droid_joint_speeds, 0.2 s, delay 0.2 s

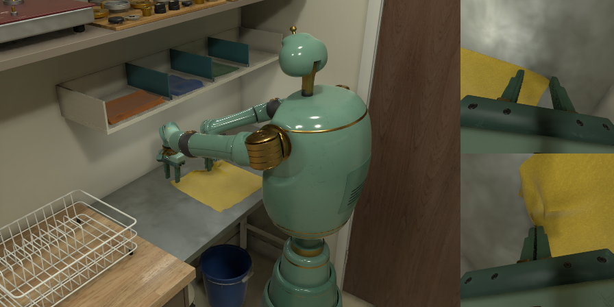R joints 72 13 -87 63 89 -89 -11, 560 -86 880, 14 -3 -99, -99 -1 -14, 2. L joints 80 3 -96 36 112 -90 -28, 597 102 907, 0 3 -100, 100 1 0, 46. Torso joints 394. Base. Camera -619 1250 1919, 54 -69 -48, -79 -62 -1

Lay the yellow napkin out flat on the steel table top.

[-0.01, 0.01, -0.02, 0.08, -0.01, -0.01, 0.07, 0.97, 0.00, 0.00, 0.00, -0.01, 0.00, 0.00, 0.00, 0.58, 0.000, 0.000, 0.000, 0.00]
